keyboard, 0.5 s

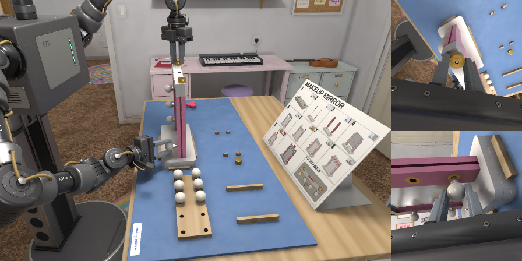R -98 504 797, 73 15 66, 4 97 -26, 29. L -69 251 1015, 0 100 -1, 83 0 -56, 25. Base. Camera 1386, 0 48 88, 100 0 0

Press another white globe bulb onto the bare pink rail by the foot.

R> d11 w1 x29 L> x25
